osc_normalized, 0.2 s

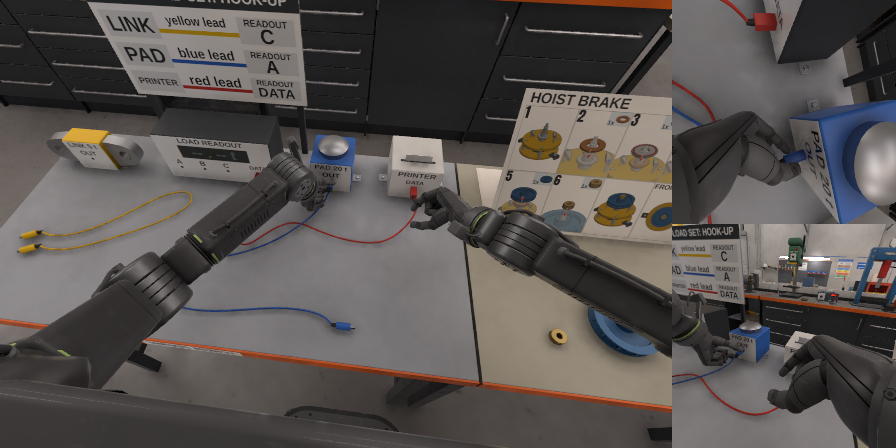R 500 -99 987, 13 62 -77, 99 1 17, 12, tips 13 22 104, 13 56 105, 5 36 62, -9 34 55, -18 32 50. L 631 88 893, 61 -65 -46, 0 -58 82, 9, tips 15 -24 105, 12 -55 106, 6 -37 54, -9 -36 47, -18 -35 43. Base. Head 7 56. Camera 125 8 1487, 56 7 -83, 12 -99 0

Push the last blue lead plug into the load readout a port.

[0.000, 0.000, 0.000, 0.000, 0.000, 0.000, 0.71, 0.000, 0.000, 0.000, 0.000, 0.000, 0.000, 0.000, 0.000, 0.000, 0.000, 0.000, 0.000, 0.000, 0.000, 0.000, -0.059, 0.051, 0.040, 0.003, -0.012, -0.014, 0.73, -0.008, -0.005, 0.000, 0.005, 0.008, 0.000, 0.000, 0.008, 0.005, 0.000, 0.006, 0.020, 0.000, 0.003, 0.021, 0.000, 0.000, 0.000, 0.000, 0.000]
